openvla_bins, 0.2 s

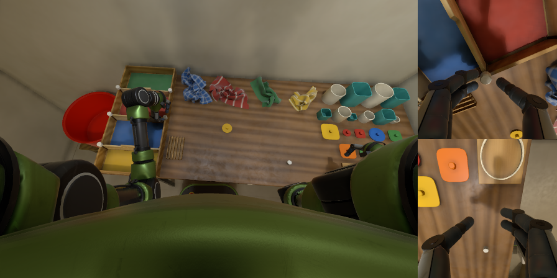R 609 97 723, 0 36 93, 2 93 -36, 45, tips 0 -32 146, 12 30 147, -12 30 147. L -227 -124 847, 0 35 93, 56 -77 29, 29, tips 0 24 145, 12 -23 146, -12 -22 146. Base. Head 0 69. Camera 836, 0 -36 -93

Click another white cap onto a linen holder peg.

128 128 128 128 128 128 91 128 128 128 128 128 128 128 128 128 128 129 132 128 128 128 60 128 128 128 128 128 128 128 128 128 128 128 128 128 128
